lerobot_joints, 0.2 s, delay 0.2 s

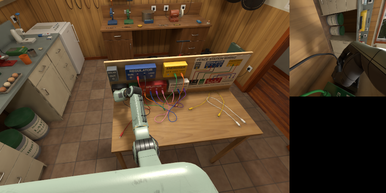R joints -93 36 62 32 -61 -112, -47 762 100, 12 71 -70, -99 0 -17, 0, tips 23 41 128, 25 67 131, 8 54 76, -13 51 68. Torso joints 729. Base. Head 83 48. Camera 39 78 847, 8 66 -74, 99 -12 0
{"j1.pos": -93.4, "j2.pos": 36.4, "j3.pos": 62.4, "j4.pos": 31.9, "j5.pos": -60.9, "j6.pos": -111.8, "grip.pos": 0, "thumb_x.pos": 22.6, "thumb_y.pos": 41.2, "thumb_z.pos": 128.3, "index_x.pos": 24.6, "index_y.pos": 67.3, "index_z.pos": 130.7, "middle_x.pos": 8.3, "middle_y.pos": 53.6, "middle_z.pos": 76.2, "ring_x.pos": -13.5, "ring_y.pos": 50.7, "ring_z.pos": 67.7, "t1.pos": 728.6, "forward.pos": 0.0, "left.pos": 0.0, "turn_left.pos": 0.0, "pan.pos": 83.2, "tilt.pos": 48.0}

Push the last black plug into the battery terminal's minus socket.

{"j1.pos": -93.3, "j2.pos": 37.3, "j3.pos": 60.7, "j4.pos": 32.1, "j5.pos": -60.3, "j6.pos": -112.3, "grip.pos": 0, "thumb_x.pos": 23.0, "thumb_y.pos": 49.2, "thumb_z.pos": 125.1, "index_x.pos": 25.7, "index_y.pos": 59.2, "index_z.pos": 126.3, "middle_x.pos": 8.3, "middle_y.pos": 53.5, "middle_z.pos": 76.3, "ring_x.pos": -13.5, "ring_y.pos": 52.0, "ring_z.pos": 66.9, "t1.pos": 728.6, "forward.pos": 0.0, "left.pos": 0.0, "turn_left.pos": 0.0, "pan.pos": 83.2, "tilt.pos": 48.0}
